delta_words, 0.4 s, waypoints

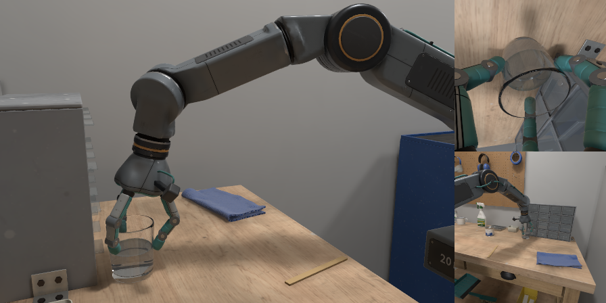R -166 273 614, -24 97 -4, -96 -24 -12, 72, tips 0 -43 146, 38 21 146, -39 22 147. Camera 339, 0 20 98, 100 1 0

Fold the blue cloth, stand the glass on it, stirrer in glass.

R right 0 close 16t500522494i471484489m531483489
